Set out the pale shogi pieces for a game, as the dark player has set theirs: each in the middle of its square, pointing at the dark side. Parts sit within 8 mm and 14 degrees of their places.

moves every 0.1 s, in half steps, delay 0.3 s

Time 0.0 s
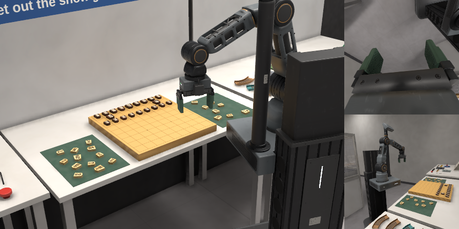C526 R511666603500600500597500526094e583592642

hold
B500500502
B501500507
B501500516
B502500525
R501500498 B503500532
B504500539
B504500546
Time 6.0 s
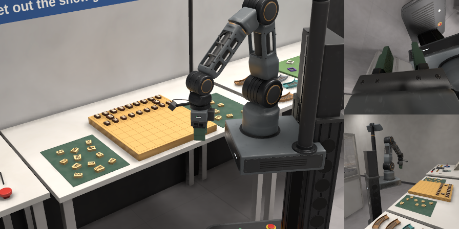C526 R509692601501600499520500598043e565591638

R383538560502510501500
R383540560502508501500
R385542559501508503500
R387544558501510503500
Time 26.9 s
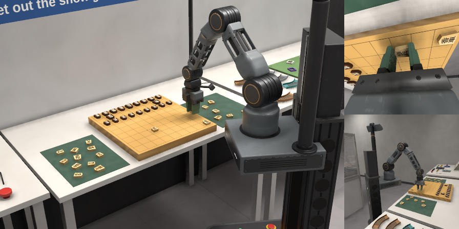C526 R513730728500600500558500419029e543611688

R500504500500500500509
R500502500
hold
hold
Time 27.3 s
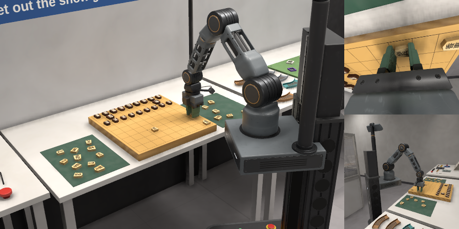C526 R513734728500600500559500419029e542613690

hold
hold
hold
R500478500
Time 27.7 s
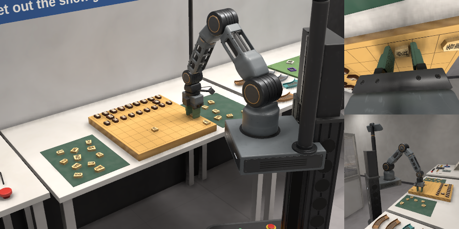C526 R513734728500600500559500419038e542613690

R503458502
R520456517
R539470535500500500506
R558482557
R573490568
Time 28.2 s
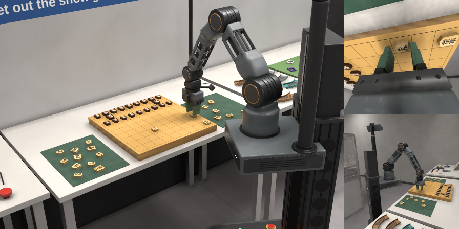C526 R515727729500600500559500419038e545610688

R581500574
R579510573
R569526566
R557542556
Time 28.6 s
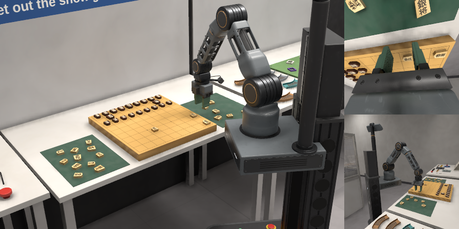C526 R526725740500600500559500419044e551609691

R538548537
R521542519
R506524506
hold
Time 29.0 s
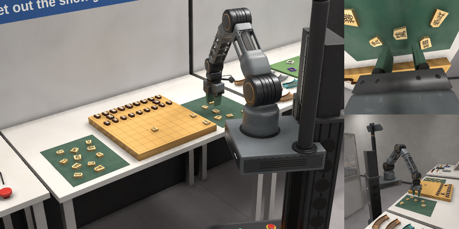C526 R541733754500600500559500419044e558617702

R500502500
hold
hold
hold
R500512500
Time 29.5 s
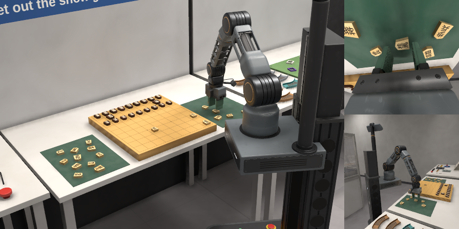C526 R542736754500600500559500419044e558619704

R500526500500502500500
R500530500
R500524500500500500481
R500514500
R500508500
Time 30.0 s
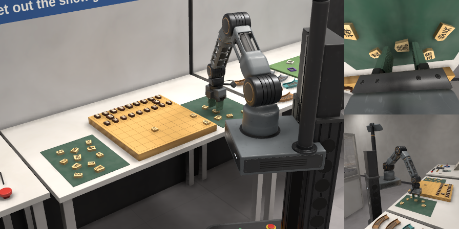C526 R542738754500600500559500419044e557621705

hold
hold
hold
hold
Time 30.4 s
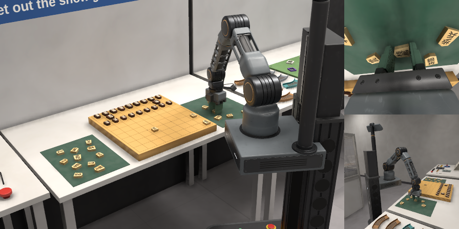C526 R542742754500600500559500419032e557623707

R498500499
hold
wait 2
R500476500
R499450497
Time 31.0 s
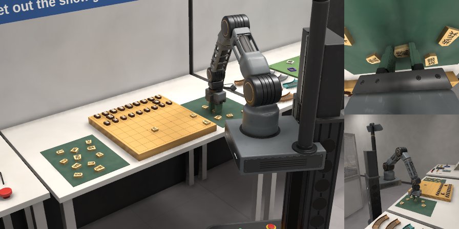C526 R542742754500600500559500419032e557623707

R496432488
R487432472
R473442442
R462458411
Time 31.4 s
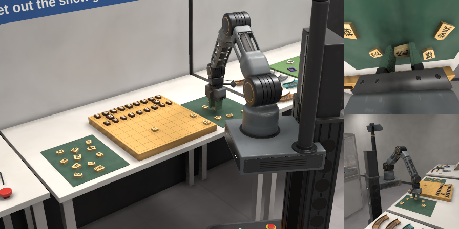C526 R541734753500600500559500419032e558617702

R452476393
R450492389
R448500388
R450502386
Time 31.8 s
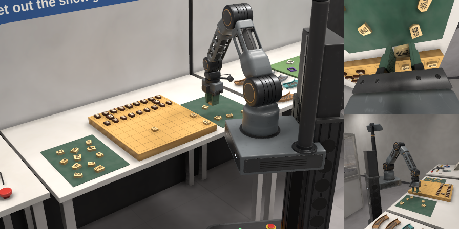C526 R534724737500600501559500419032e556606690

R454504394
R458510404
R467514426
R476516449
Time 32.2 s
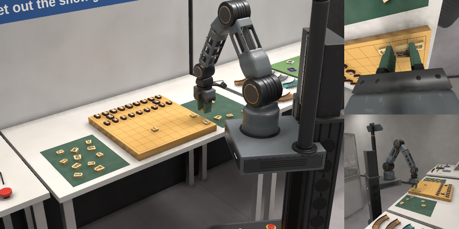C526 R524724714501600501559500419032e551602679

R489512474
R497506491499500502500
hold
R500500500
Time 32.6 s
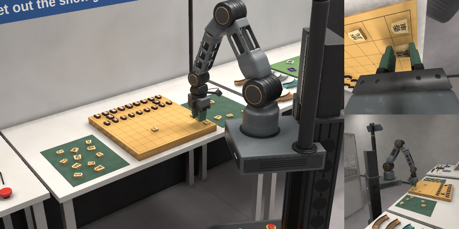C526 R519727703500600500559500419032e547601675

R497502501
R498514499500498500500
R500526500
R500530500500498500500
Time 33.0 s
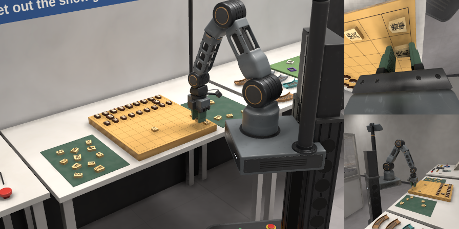C526 R518727702500600500559500419032e547602675

R500524500
R500516500
R500510500500500500510
R500506500500500500509
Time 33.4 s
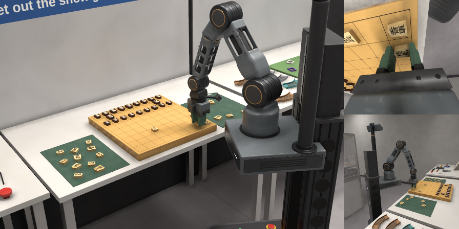C526 R518732702500600500560500420032e543605678

hold
hold
hold
hold
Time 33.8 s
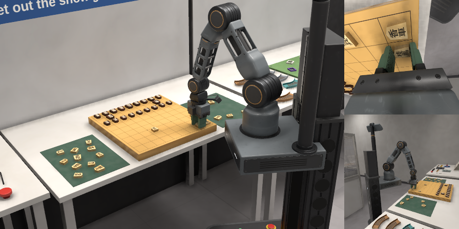C526 R518734702500600500560500420042e542606679

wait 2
R500478500
R504458505500498500500
R520456520500486500500
R542468539500472500500
R562482559500458500500
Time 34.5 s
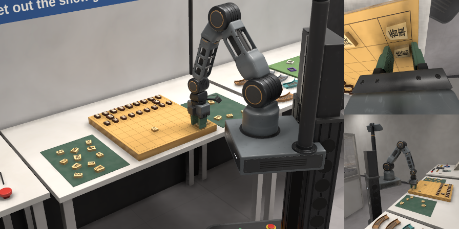C526 R518731702500600500560500420041e545603676

R576490573500446500500
R583498582501440498500
R583502585501438498500
R583504582501438498500
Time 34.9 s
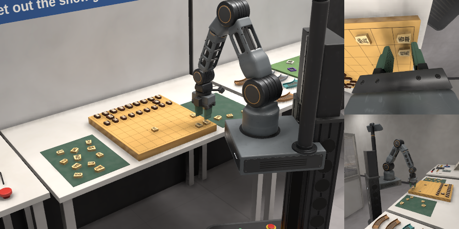C526 R528725712499600500576501435041e554601679

R581510581501438498500
R575526572501438498500
R562540562501440498500
R542546542501450498500
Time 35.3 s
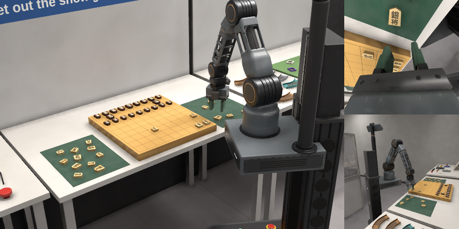C526 R543725727499600500595501469041e560602685

R523546524501462498500
R508530510501478498500
hold
hold
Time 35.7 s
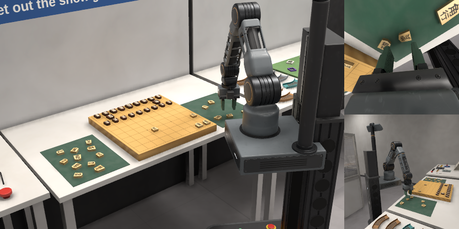C526 R557733740499600500599501513041e566611698

R498500499500500500500
hold
hold
R503514499
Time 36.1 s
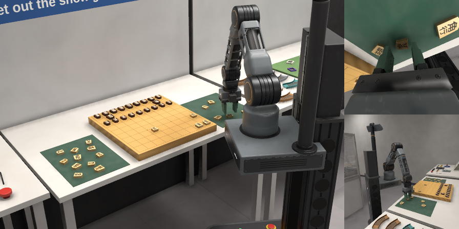C526 R557736741500600500598500520041e566612699

R503526499
R502528501
R500522500500500500481
R498516499
hold
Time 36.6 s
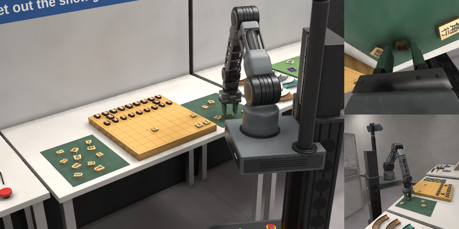C526 R557739740500600500598500520041e565614702

R499502502
hold
hold
hold
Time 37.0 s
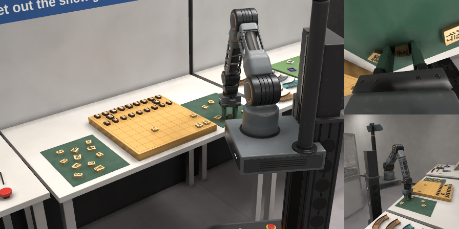C526 R557742740500600500598500520031e565616703

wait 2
R501476498
R498450499500502500500
R487432494500514500500
R472434489500528500500
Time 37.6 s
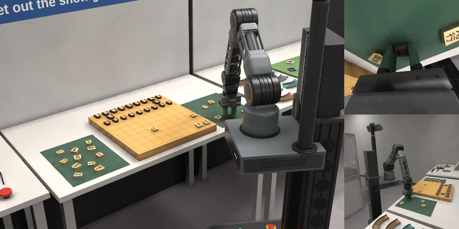C526 R557742741500600500598500520029e565615702

R439444477500544500500
R409460467500556500500
R392478461497560501500
R386492459499562502500
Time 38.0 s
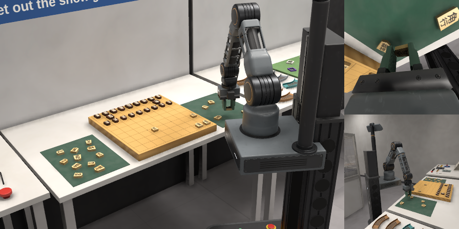C526 R555730739500600500600500510029e565608695

R384500458499562502500
R387502458500564500500
R392504461500564500500
R401508465501560503500
